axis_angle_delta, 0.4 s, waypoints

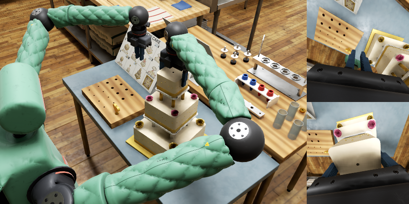R 681 14 396, 0 0 -100, 23 -97 0, 102. L 694 283 355, 0 0 -100, 26 -96 0, 16. Base. Camera 16 -749 1151, 45 60 -66, 81 -59 1

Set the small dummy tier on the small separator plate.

right position: 0.1 -0.1 2.6; rotation: -0.65 0.76 0.02 0.1; gripper: 11.0
left position: -4.3 0.5 -5.5; rotation: -0.02 0.02 -1.00 5.0; gripper: 4.3
base: 0.0 0.0 0.0
